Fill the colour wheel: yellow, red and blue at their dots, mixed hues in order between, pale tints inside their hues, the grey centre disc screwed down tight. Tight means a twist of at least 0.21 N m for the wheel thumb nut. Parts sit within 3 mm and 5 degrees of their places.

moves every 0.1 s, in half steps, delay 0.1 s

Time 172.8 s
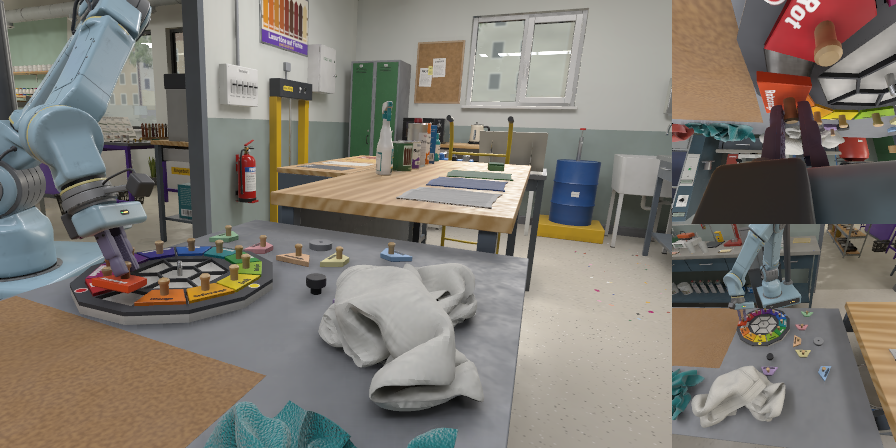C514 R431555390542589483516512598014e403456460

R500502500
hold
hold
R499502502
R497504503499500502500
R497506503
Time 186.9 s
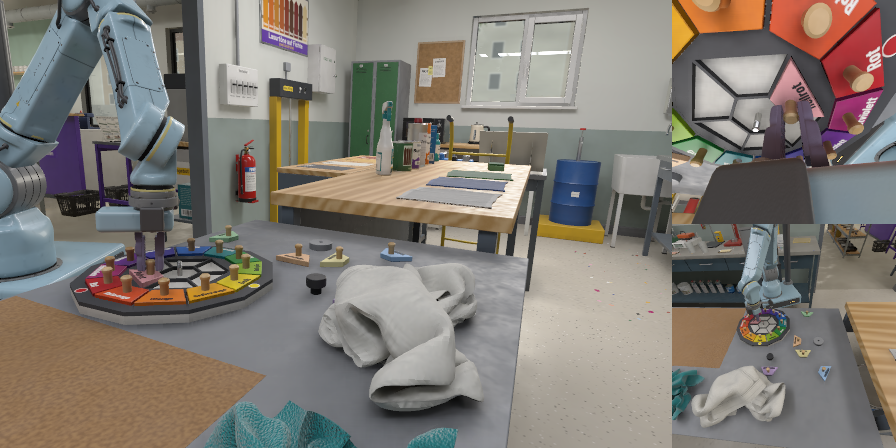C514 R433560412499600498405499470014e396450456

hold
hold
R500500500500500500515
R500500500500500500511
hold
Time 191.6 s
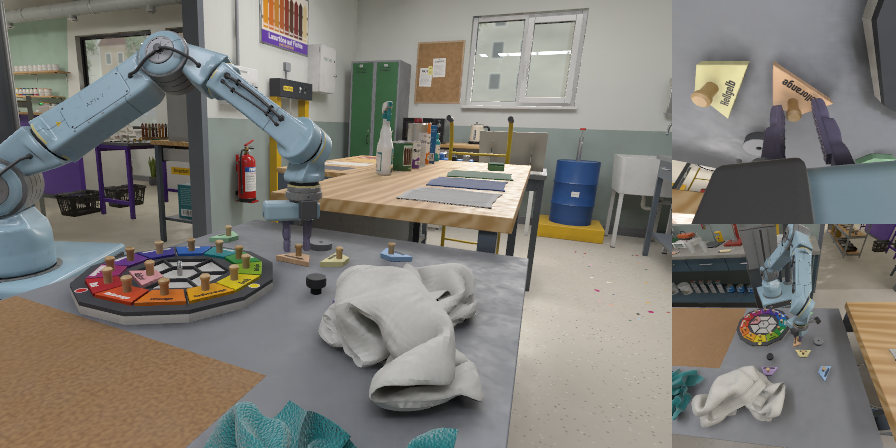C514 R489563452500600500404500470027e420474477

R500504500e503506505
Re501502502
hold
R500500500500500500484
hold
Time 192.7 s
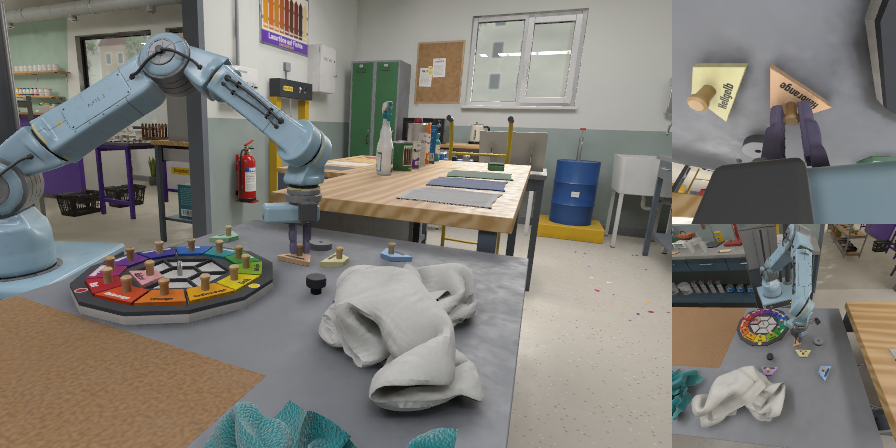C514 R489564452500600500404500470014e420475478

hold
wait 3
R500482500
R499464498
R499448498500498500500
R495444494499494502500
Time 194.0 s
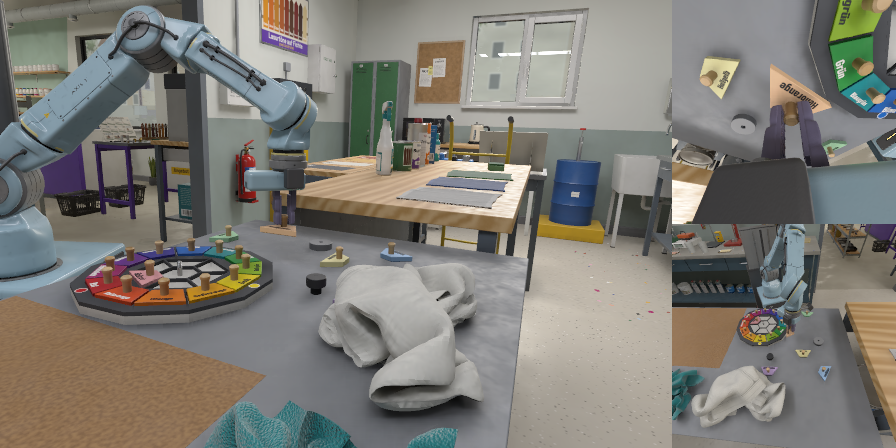C514 R478547442499600497411498455014e409461471

R430490428493472502500
R430496428493470502500
R430500428493470502500
R433502431493472502500
R436504436494474500500
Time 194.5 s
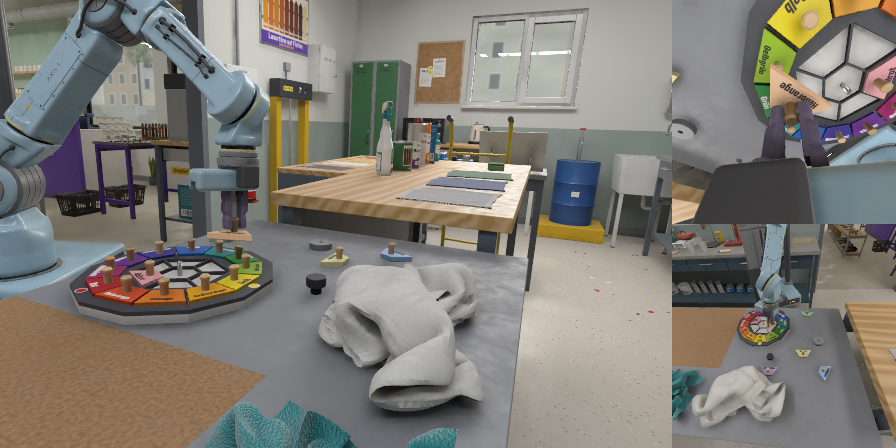C514 R461545425499600492425494434014e400453464

R440508442496478501500
R445512448496482501500
R455518457496484499500
R468522467498488499500
R483530480498492501500
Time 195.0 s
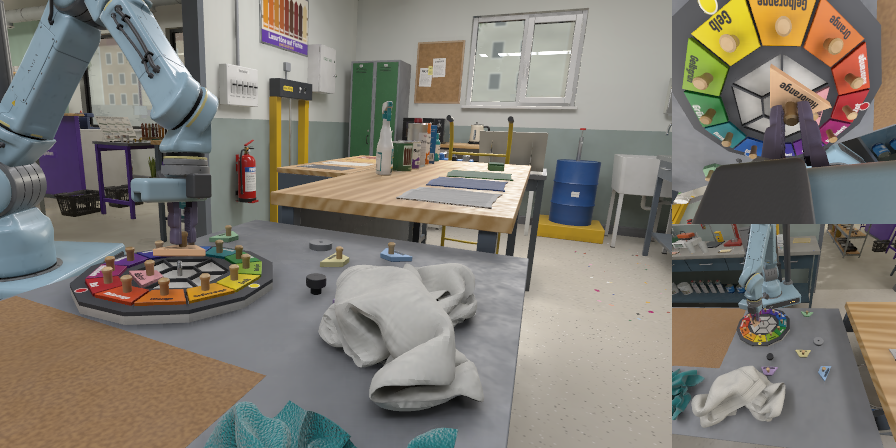C514 R445548410501599488440491421014e393448456

R494536494
R500530500498498499500
R500522500
R500512500
hold
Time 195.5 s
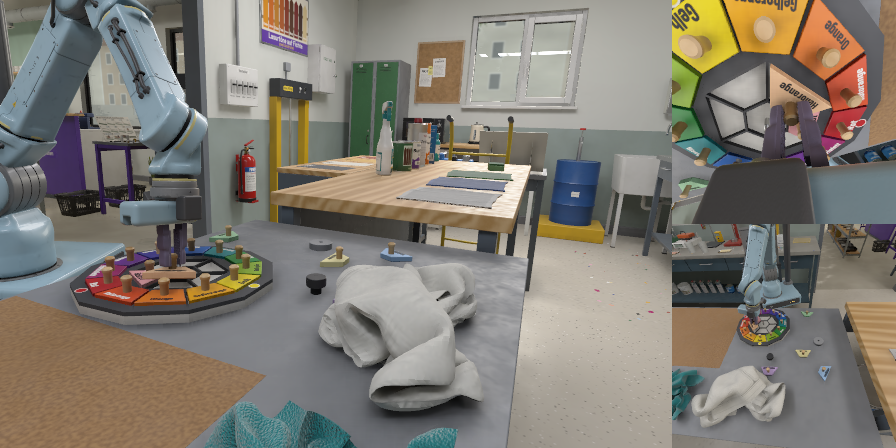C514 R443556407502599487443490418014e396451453

hold
hold
R499502502500502500500
R499504502498502499500
R499504502498502499500
R500504500
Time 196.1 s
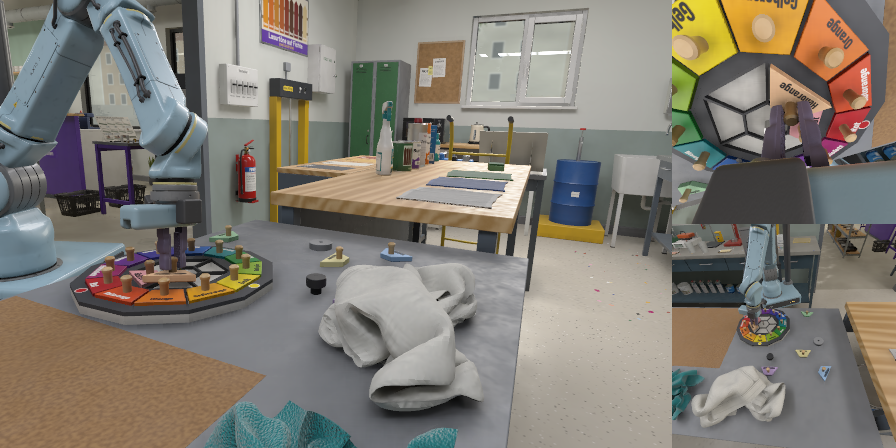C514 R443557407502599486442489419014e397451454

hold
R500502500
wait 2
R500502500
R500506500
R499508502
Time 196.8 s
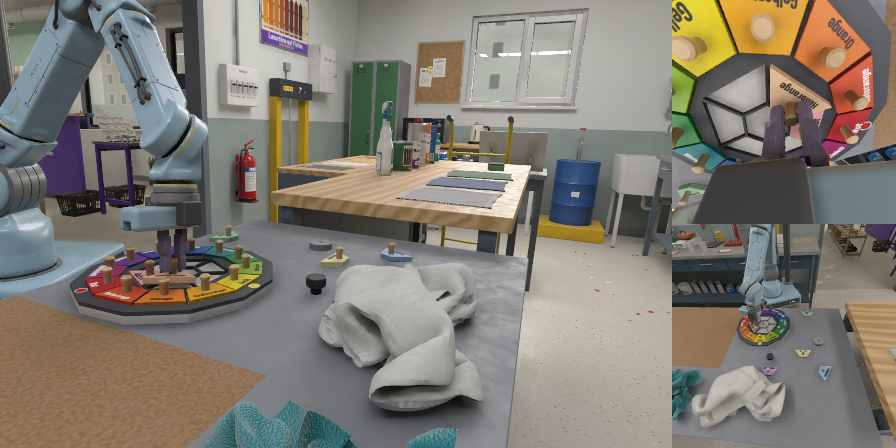C514 R443558407502599486442489419014e397451453

R499508502501500498500
R499504502
R499500502
R499500504
hold
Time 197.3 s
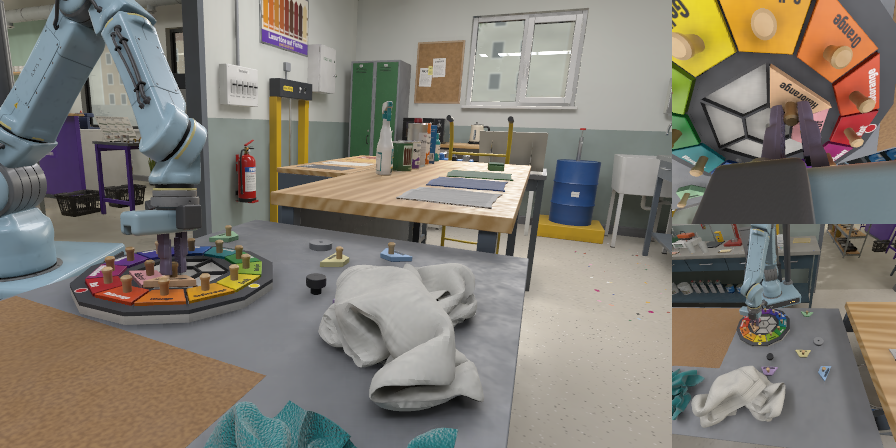C514 R442559408503599486442490419014e397451453

R499500502504500501500
R500500500510498501500
R501500498512498502500
R501500498512500502500
R502502499512500502500
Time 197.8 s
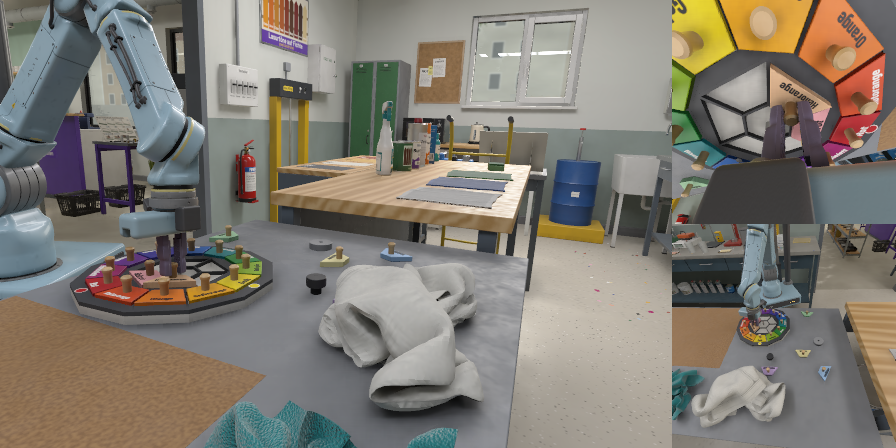C514 R442559408501600494442496418014e397452449

R501502498510500501500
R500502500
R500502500502500501500
hold
hold
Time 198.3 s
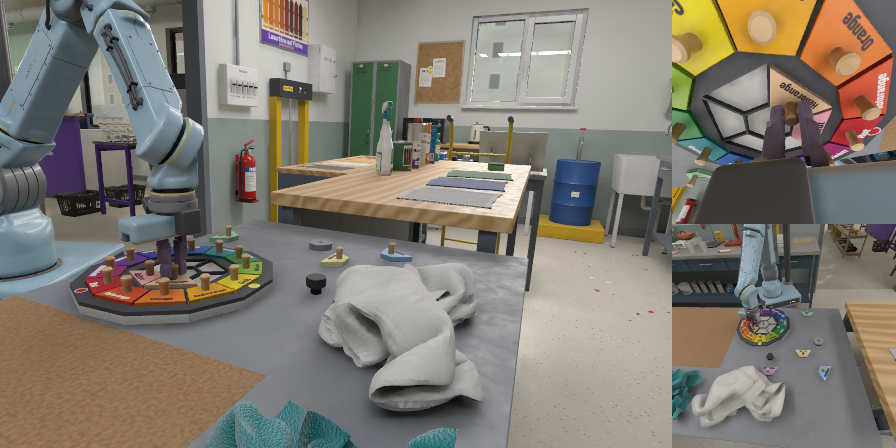C514 R443560408501600499442500418014e398452447

hold
R500500500500500500514
R500500500500500500511
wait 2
R502498501
R503496503
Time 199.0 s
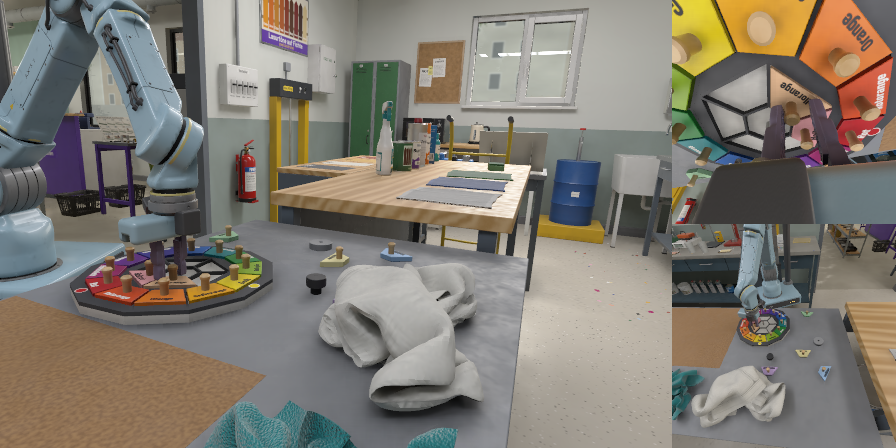C514 R443560408501600499442499418025e398452447

hold
hold
hold
R499486502
R501470502
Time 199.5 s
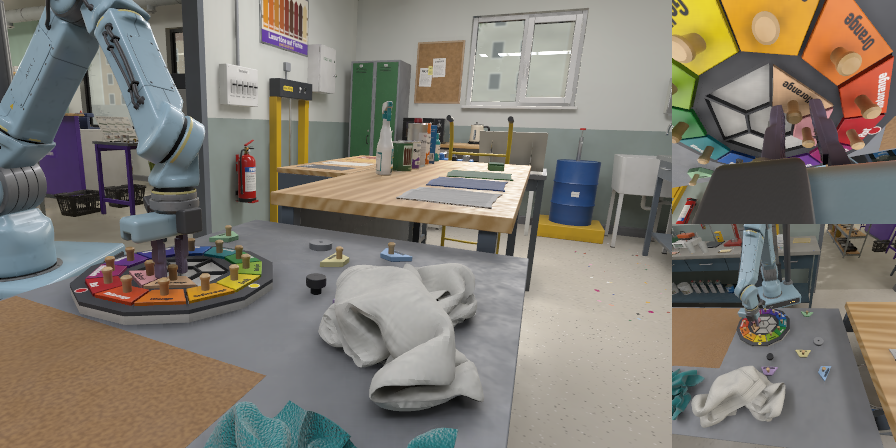C514 R443559408501600499442499418025e397452447

R515458500500502500500
R532458499499504498500
R557466499497504497500
R578474497497504495500e534522512
R591484497497506495500
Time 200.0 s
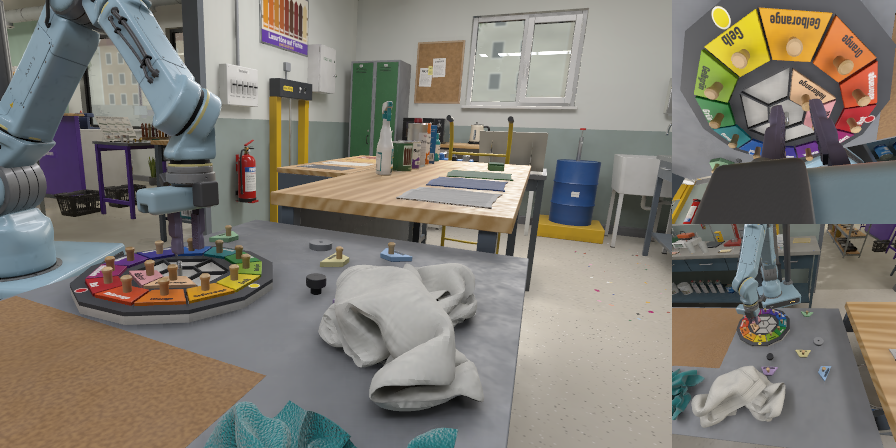C514 R455548408503600497440500420025e399452450

R594488495495508494500
R597492496495508494500
R597496496495506494500
R595500496496506493500
R594504495496508493504
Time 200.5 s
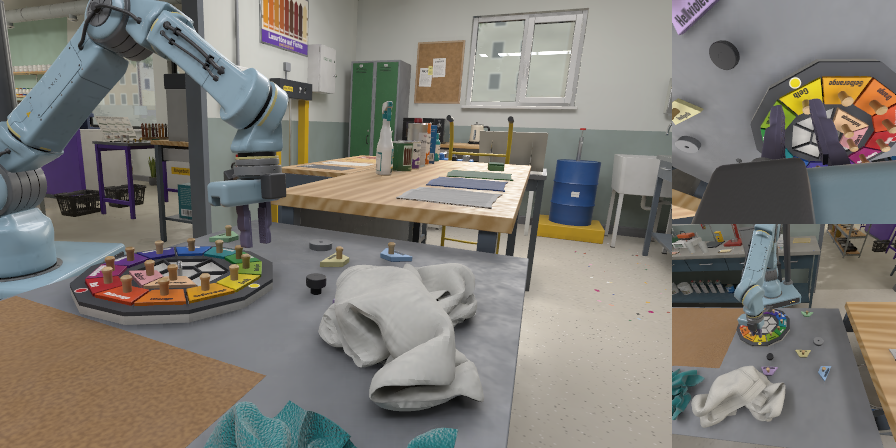C514 R481546407508599493435500424025e413465450

R595506498496508493500
R592508499495506494500
R582512500495506494497
R570516496495506494500
R564518497
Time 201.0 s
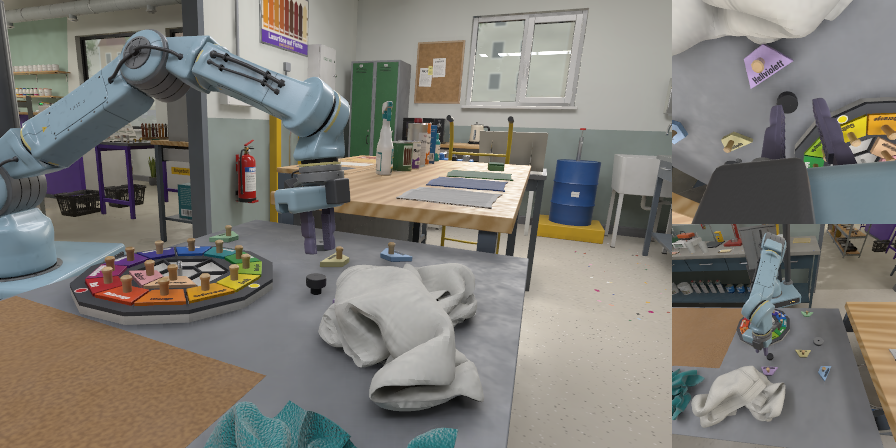C514 R504549407512599488430500428026e426483448

R555518498499502498500
R542522500499504498500
R526526497
R514526496499502498500
R506522495499500498504
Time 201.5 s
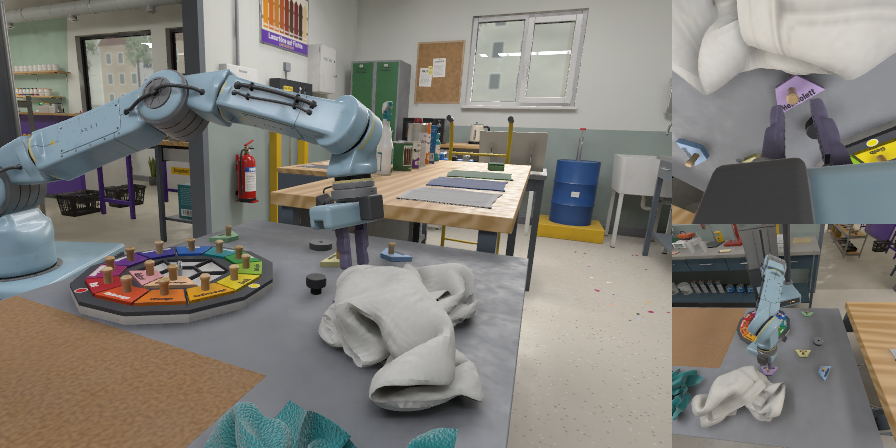C514 R514555406513598486428500430026e433497444

R500512500
hold
R500500500500500500497
hold
hold
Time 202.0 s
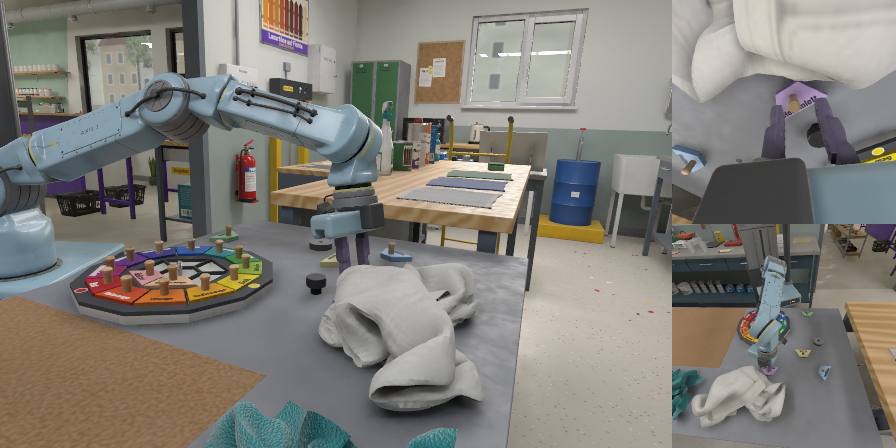C514 R514557406513598486429500430027e433497444

hold
hold
R499504502501500496500
R498508501500500492500
R498512501500500494503
R500518500
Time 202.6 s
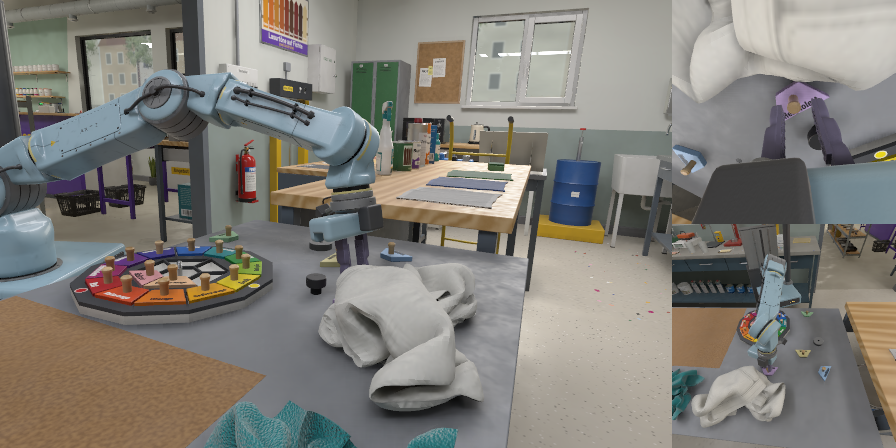C514 R514558406517598486429503430027e432494446

R501520498500500500496
R499518498
R498512499
R499510502
hold
